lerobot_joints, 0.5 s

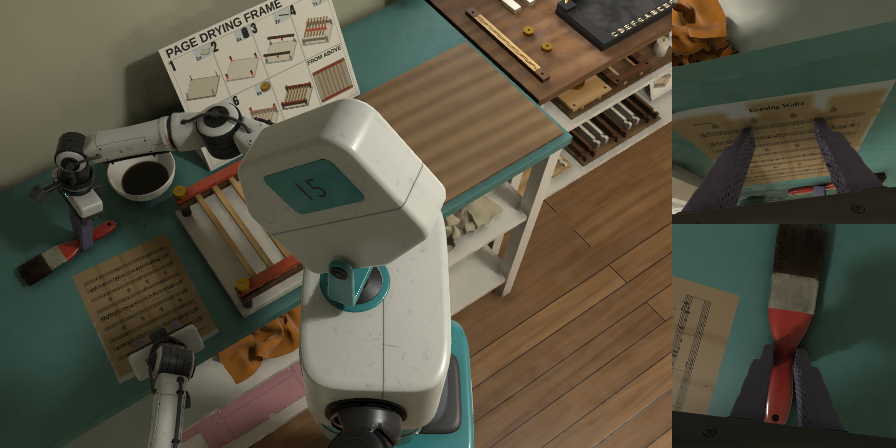R joints 81 31 -92 38 -82 69 -35, 665 -328 20, 18 15 -97, 64 -77 0, 23. L joints 71 21 -97 103 46 -47 -142, 462 -102 18, 34 -55 -76, 85 53 0, 66. Torso joints 343. Base. Camera 59 545 1438, 4 -55 -84, -100 -4 -2
{"right_j1.pos": 81.0, "right_j2.pos": 30.7, "right_j3.pos": -91.9, "right_j4.pos": 37.5, "right_j5.pos": -81.9, "right_j6.pos": 68.8, "right_j7.pos": -35.1, "right_grip.pos": 18, "left_j1.pos": 70.9, "left_j2.pos": 20.6, "left_j3.pos": -96.8, "left_j4.pos": 103.0, "left_j5.pos": 45.5, "left_j6.pos": -47.0, "left_j7.pos": -141.7, "left_grip.pos": 51, "t1.pos": 342.9, "forward.pos": 0.0, "left.pos": 0.0, "turn_left.pos": 0.0}

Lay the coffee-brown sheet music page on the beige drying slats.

{"right_j1.pos": 81.0, "right_j2.pos": 30.3, "right_j3.pos": -92.0, "right_j4.pos": 36.9, "right_j5.pos": -82.0, "right_j6.pos": 69.1, "right_j7.pos": -35.3, "right_grip.pos": 36, "left_j1.pos": 70.9, "left_j2.pos": 20.5, "left_j3.pos": -96.9, "left_j4.pos": 102.8, "left_j5.pos": 45.6, "left_j6.pos": -47.0, "left_j7.pos": -141.7, "left_grip.pos": 51, "t1.pos": 342.7, "forward.pos": 0.0, "left.pos": 0.0, "turn_left.pos": 0.0}
